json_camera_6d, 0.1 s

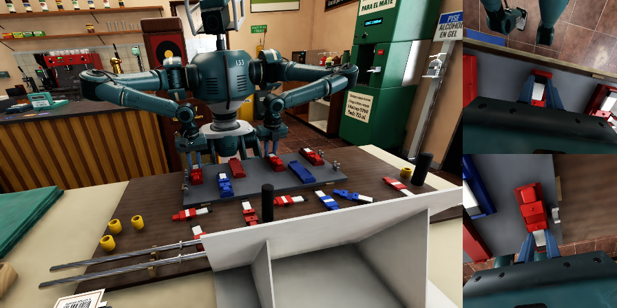R -139 46 819, 8 90 43, -98 14 -12, 21. L 161 -6 877, 4 84 54, 98 -14 13, 23. Base. Camera 438, -7 -90 -43
{"right": {"position": [-0.139, 0.046, 0.819], "rotation": [0.173, 0.415, -0.893, -0.982, 0.142, -0.124], "gripper": 0.021}, "left": {"position": [0.161, -0.006, 0.877], "rotation": [-0.186, -0.520, 0.833, 0.981, -0.137, 0.134], "gripper": 0.023}, "base": [0.000, 0.000, 0.000]}

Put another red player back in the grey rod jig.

{"right": {"position": [-0.139, 0.048, 0.820], "rotation": [0.173, 0.415, -0.893, -0.982, 0.143, -0.124], "gripper": 0.000}, "left": {"position": [0.162, -0.005, 0.878], "rotation": [-0.186, -0.526, 0.830, 0.981, -0.140, 0.132], "gripper": 0.000}, "base": [0.000, 0.000, 0.000]}
